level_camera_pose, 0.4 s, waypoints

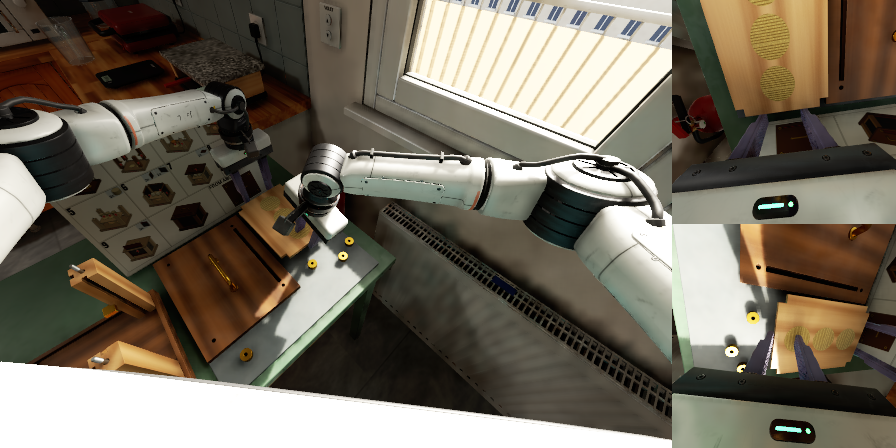R -70 488 339, -21 95 22, -65 -31 69, 39. L -218 503 491, 0 100 0, -72 0 -69, 61. Base. Head 6 53. Camera 544, 0 80 61, 100 0 0
R483622335479595522435469569039 L446626373500600500428500431061 B500500500 E500500

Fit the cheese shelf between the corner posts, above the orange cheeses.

R481621336476594525435466568037 L448625371502600498428500431061
